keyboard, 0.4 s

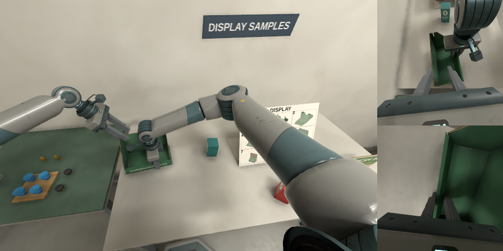R -162 666 381, 0 100 1, -25 -1 97, 26. L -291 495 442, 48 87 13, 25 1 -97, 48. Base. Head -11 45. Camera 683, 0 71 71, 100 0 0

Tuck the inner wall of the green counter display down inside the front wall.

R> x9 L> d6 f22 s57 k4 j15
